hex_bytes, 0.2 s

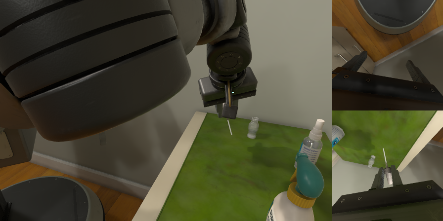R 152 230 477, 23 83 51, -96 26 0, 20. L -238 419 667, 0 100 0, -41 0 91, 110. Camera 964, 0 44 90, 100 -1 0

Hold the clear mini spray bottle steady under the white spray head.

7D479A7EA8566DE8FFD9B800800800800800800000
